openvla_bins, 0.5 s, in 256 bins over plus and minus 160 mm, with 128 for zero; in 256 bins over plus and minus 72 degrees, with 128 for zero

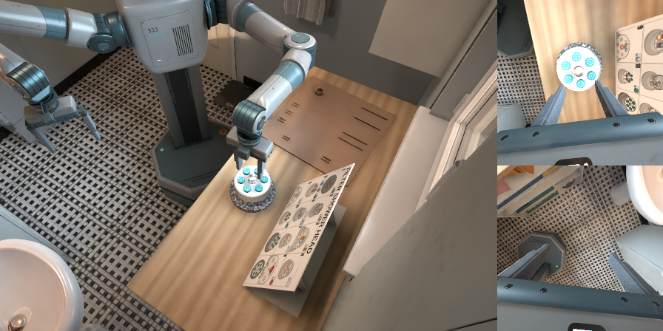R -558 -76 1058, 1 54 84, -94 30 -18, 128. L 4 14 1065, 1 53 85, 88 40 -26, 65. Base. Camera 1088, -1 -55 -84

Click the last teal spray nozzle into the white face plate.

128 128 128 128 128 128 255 117 132 97 127 128 128 199 128 128 128
